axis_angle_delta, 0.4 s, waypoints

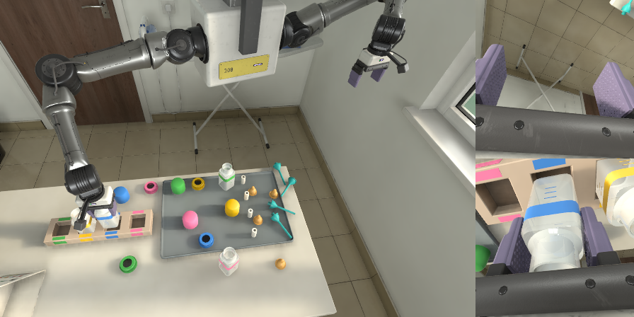R 357 -614 130, 0 1 -100, -26 -96 -1, 51. L 356 346 429, 0 0 -100, 0 -100 0, 94. Base. Camera 932 -425 940, -58 30 -76, 40 92 5

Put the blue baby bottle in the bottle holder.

right position: 0.2 0.1 -3.2; rotation: -0.32 -0.80 0.51 0.1; gripper: 4.1
left position: 0.0 0.0 0.0
base: 0.0 0.0 0.0
